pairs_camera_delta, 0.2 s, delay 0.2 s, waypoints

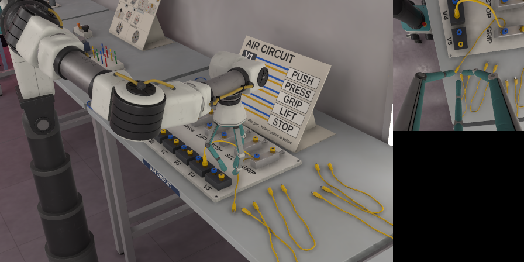R 96 100 1438, 6 87 49, 99 0 -12, 23, tips 0 -18 199, 15 9 200, -16 9 200. Base. Camera 902, -7 -88 -48

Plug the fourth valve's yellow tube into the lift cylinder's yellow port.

position x=+6 y=+18 z=+3 rotation rx=-8.1 ry=-0.1 rz=+0.2 grip=+1 thumb thumb_x=+0 thumb_y=+0 thumb_z=+0 index index_x=-1 index_y=+0 index_z=-1 middle middle_x=+1 middle_y=+0 middle_z=+0 | base forward=+0 left=+0 turn_left=+0.0
